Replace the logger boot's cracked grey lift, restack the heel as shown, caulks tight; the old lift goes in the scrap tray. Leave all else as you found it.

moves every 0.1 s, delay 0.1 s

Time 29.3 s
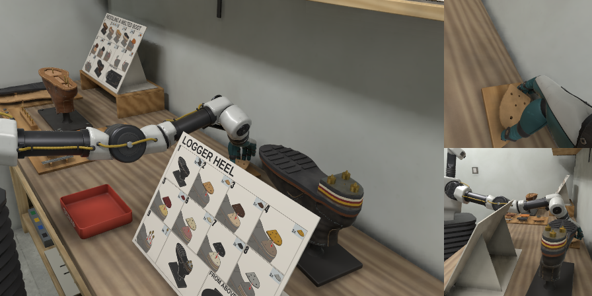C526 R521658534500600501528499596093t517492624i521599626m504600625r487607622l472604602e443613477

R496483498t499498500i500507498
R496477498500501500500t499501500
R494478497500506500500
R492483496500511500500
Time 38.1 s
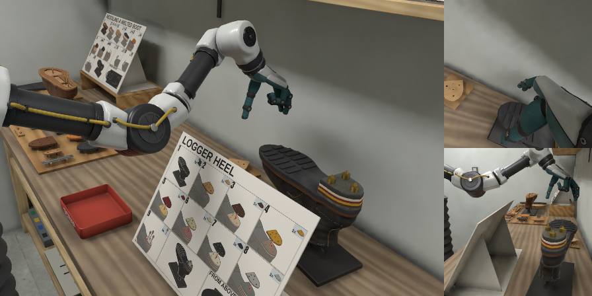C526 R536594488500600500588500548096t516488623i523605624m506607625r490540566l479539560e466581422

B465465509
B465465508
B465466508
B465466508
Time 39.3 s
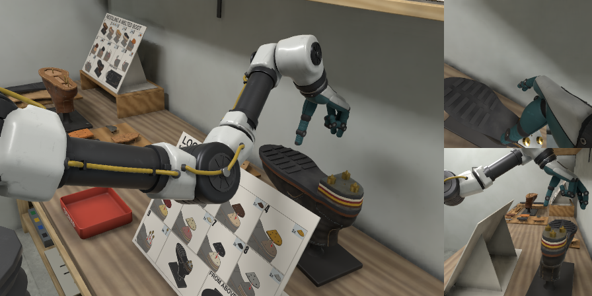C526 R563594454500600500584500554096t516488623i523605624m506607625r490540566l479539560e498581383

B478478505
B480480505
B481482504
B483484504
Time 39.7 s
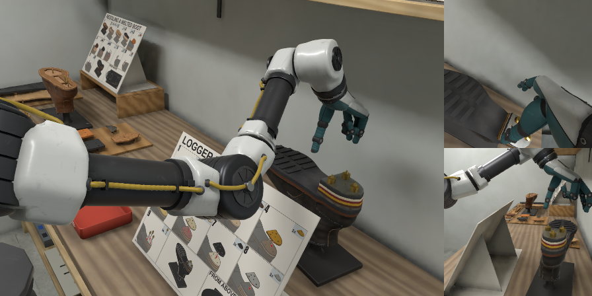C526 R570594445500600500584500555096t516488623i523605624m506607625r490540566l479539560e506581374

B486486504
B488488503
B490491502
B493493502
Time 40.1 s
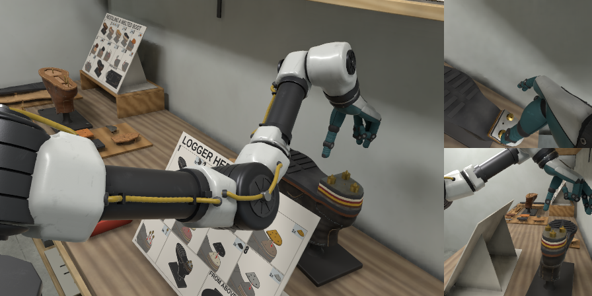C526 R574594440500600500583500556096t516488623i523605624m506607625r490540566l479539560e511581368

B495495501
hold
hold
hold
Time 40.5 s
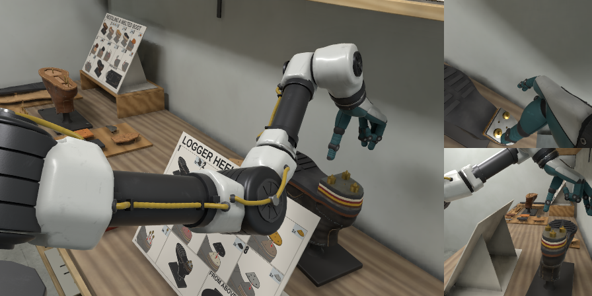C526 R576594439500600500583500556096t516488623i523605624m506607625r490540566l479539560e512581366

hold
hold
hold
hold
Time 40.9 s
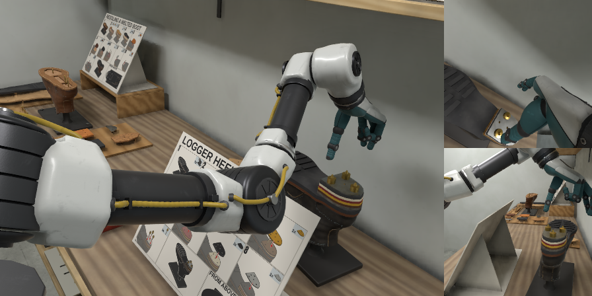C526 R575594439500600500583500556096t516488623i523605624m506607625r490540566l479539560e512581366

hold
R498498499
hold
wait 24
R497499497500505500500t499514502i501489501m500491500
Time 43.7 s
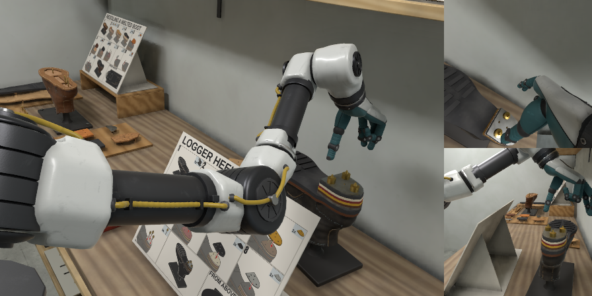C526 R575594439500600500583500556096t516488623i523605624m506607625r490540566l479539560e513581366

R495500496500512500500t499518502i501485501m500488500
R492502494500523500500t500516501i500487500m500488500
R489503492500532500500t500511500i500489500m500488500
R488504490500538500500t500512500i500488500m500488500
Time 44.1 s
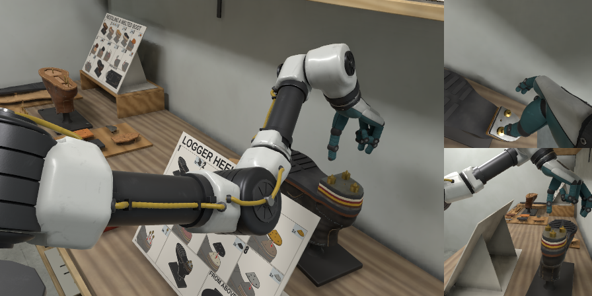C526 R574595438499600500591500542074t515504625i524591625m506596625r490540566l479539560e510582368

R487504489500541500500t500514500i500487500m500488500
R487505489499543500500t500513500i500488500m500488500
R488505489499542500500t500510500i500488500m500488500
R489506490499540500500t500507500i500495500m500488500
